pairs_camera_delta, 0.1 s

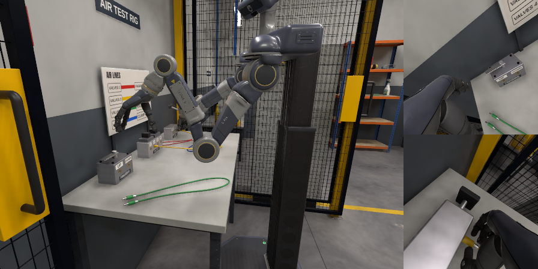R -169 -20 1613, -20 98 3, 16 0 99, 11, tips 17 28 107, 17 66 108, 6 43 74, -10 40 66, -21 39 59. L -224 -23 747, 0 97 25, 100 2 -9, 96, tips 15 12 123, 21 -106 124, 4 -106 125, -13 -107 122, -28 -104 102. Base. Camera 430, 0 -97 -26

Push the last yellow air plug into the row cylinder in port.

R: position x=-2 y=-1 z=+0 thumb thumb_x=+0 thumb_y=-1 thumb_z=+0 index index_x=+1 index_y=+0 index_z=+0 middle middle_x=+0 middle_y=+0 middle_z=+0 ring ring_x=+0 ring_y=+0 ring_z=+0 little little_x=+0 little_y=+0 little_z=+0 | L: position x=+0 y=+0 z=+0 rotation rx=+0.0 ry=+0.0 rz=+0.0
